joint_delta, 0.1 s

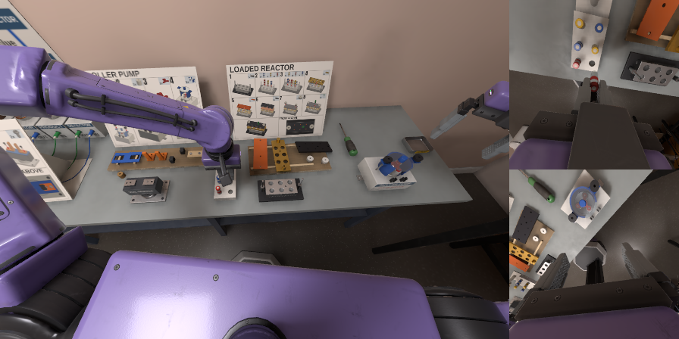R joints 169 75 30 99 59 134 -3, 424 -452 312, 0 0 -100, -50 -87 0, 94. L joints 143 30 44 127 -40 -66 96, 375 114 151, 1 0 -100, 15 -99 0, 16. Torso joints 780. Base. Head 5 59. Camera 118 7 621, 52 5 -85, 9 -100 0

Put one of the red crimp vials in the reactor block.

R497500500497501497499500 L490416560414590465505496 B500500500
